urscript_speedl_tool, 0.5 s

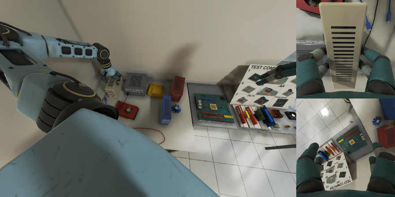R 456 263 201, 0 100 0, -77 0 64, 112, tips 19 -66 131, 19 66 131, -19 66 131, -19 -66 131. L -241 520 461, 0 100 -1, -100 0 9, 49, tips 19 29 130, 19 -36 131, -19 -36 131, -19 30 131. Base. Head 40 58. Camera 688, 0 85 53, 100 0 0

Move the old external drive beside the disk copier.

speedl(in_tool([0.001, -0.001, 0.000, 0.00, 0.00, 0.00]), a=5) # right
rq_move(0) # right
set_thumb([0.000, 0.000, 0.000]) # right
set_index([0.000, 0.000, 0.000]) # right
set_middle([0.000, 0.000, 0.000]) # right
set_ring([0.000, 0.000, 0.000]) # right
speedl(in_tool([-0.103, 0.006, 0.083, 0.00, 0.00, 0.00]), a=5) # left
rq_move(177) # left
set_thumb([0.000, 0.000, 0.000]) # left
set_index([0.000, 0.000, 0.000]) # left
set_middle([0.000, 0.000, 0.000]) # left
set_ring([0.000, 0.000, 0.000]) # left
set_base([0.000, 0.000, 0.000])
set_head([0.00, 0.00])
